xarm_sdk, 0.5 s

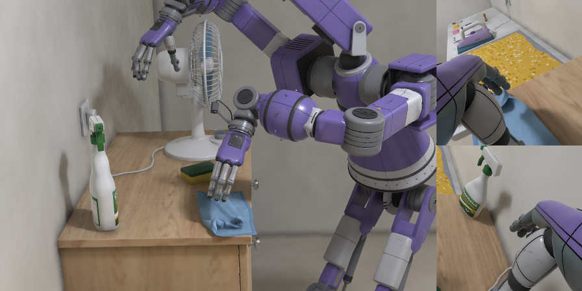R 518 -305 1252, 0 0 -100, 100 0 0, 96, tips 15 -12 123, 21 106 124, 4 106 125, -13 107 122. L 599 -8 1028, 24 -20 -95, -77 -64 -6, 88, tips 15 5 124, 21 -98 125, 4 -98 125, -13 -99 122. Camera 1671 1202 1693, -63 -70 -33, -73 68 -4
right.set_servo_cartesian([517.6, -305.3, 1251.8, 180.0, 0.0, 90.0])
right.set_gripper_position(850)
right.move_thumb(14.9, -12.0, 123.1)
right.move_index(21.1, 105.6, 124.2)
right.move_middle(3.9, 106.3, 125.3)
right.move_ring(-12.6, 106.7, 121.6)
left.set_servo_cartesian([599.1, -7.8, 1028.4, -176.7, -17.9, -51.5])
left.set_gripper_position(778)
left.move_thumb(14.6, 4.7, 124.1)
left.move_index(20.9, -98.2, 125.2)
left.move_middle(4.1, -98.0, 125.1)
left.move_ring(-12.6, -99.0, 121.8)

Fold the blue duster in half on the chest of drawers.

right.set_servo_cartesian([517.7, -305.4, 1251.7, 180.0, 0.0, 90.0])
left.set_servo_cartesian([614.2, -36.4, 997.1, -175.4, -20.9, -51.1])
left.set_gripper_position(775)
left.move_thumb(14.6, 4.6, 124.1)
left.move_index(20.8, -98.7, 125.2)
left.move_middle(4.1, -98.2, 125.1)
left.move_ring(-12.6, -99.2, 121.7)
